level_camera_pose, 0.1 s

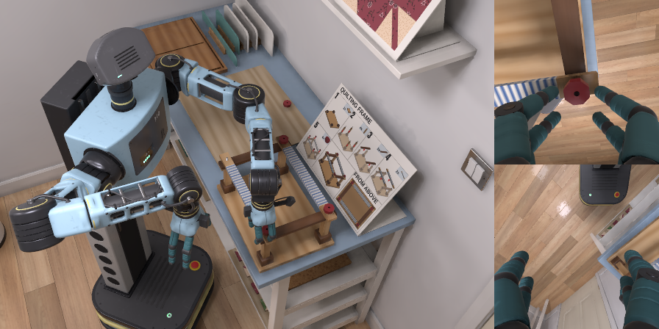R -125 1122 700, 0 100 0, 36 0 93, 112, tips 19 -66 131, 19 66 131, -19 66 131, -19 -66 131. L 55 1249 813, 0 100 0, 26 0 -97, 42, tips 19 29 131, 19 -29 131, -19 -28 131, -19 29 131. Base. Camera 2259, 1 76 65, 100 -1 0
R469780425500600500536500593112t500500500i500500500m500500500r500500500 L514812453500600500526500403042t500500500i500500500m500500500r500500500 B500500500

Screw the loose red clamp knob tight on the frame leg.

L515812451500600500566500424043
